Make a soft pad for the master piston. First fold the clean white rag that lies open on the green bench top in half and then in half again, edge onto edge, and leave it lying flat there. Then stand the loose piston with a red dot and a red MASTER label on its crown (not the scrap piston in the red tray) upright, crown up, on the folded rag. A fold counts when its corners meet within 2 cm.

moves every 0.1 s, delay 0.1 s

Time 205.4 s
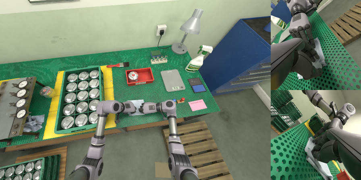C564 R511684298449583522415454477000t514546623i521551626m505545624r488543556l472540551e556647220 L489680294492600503404493472029t515475624i523429626m505432625r489460566l473462559e446650216 E506563

L491486498507502496500i500502499
L493489498503501498500
L497493499
hold
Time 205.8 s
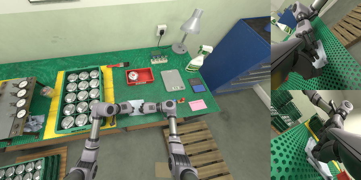C564 R511684298449583522415454477000t514546623i521551626m505545624r488543556l472540551e556647220 L486675293497599510403500474028t515475624i522431625m505432625r489460566l473462559e439650213 E506563

L500499500
hold
hold
L503504501499500497500
L508510503499500492500
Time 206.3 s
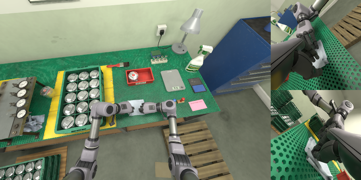C564 R511684298449583522415454477000t514546623i521551626m505545624r488543556l472540551e556647220 L486674293498599510403501474028t515475624i522431625m505432625r489460566l473462559e439650214 E506563

L511513504499501490500
L510513503499501491500
L507509502499501493500
hold
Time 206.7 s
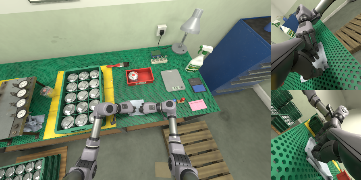C564 R511684298449583522415454477000t514546623i521551626m505545624r488543556l472540551e556647220 L491679294511599508404512475028t515475624i522431625m505432625r489460566l473462559e439650214 E506563

hold
hold
L500504499
L500508499
L501508499
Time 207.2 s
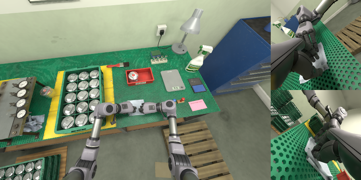C564 R511684298449583522415454477000t514546623i521551626m505545624r488543556l472540551e556647220 L491680294513599508404514475028t515475624i522431625m505432625r489460566l473462559e439650214 E506563

L501506499
L500504499
L500503499
L500502498
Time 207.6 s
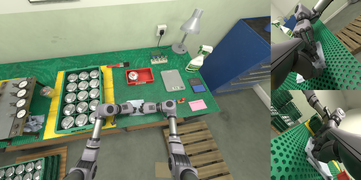C564 R511684298449583522415454477000t514546623i521551626m505545624r488543556l472540551e556647220 L491683294513599508404514475028t515475624i522431625m505432625r489460566l473462559e439650213 E506563

L501501497
L501501496
L501501495
L501501496
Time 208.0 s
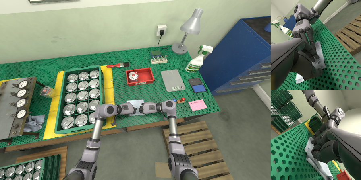C564 R511684298449583522415454477000t514546623i521551626m505545624r488543556l472540551e556647220 L491683293512599508404514475028t515474624i522431625m505432625r489460566l473462559e439650212 E506563

hold
Lt501501500
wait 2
L500499499
L500497499t502501501
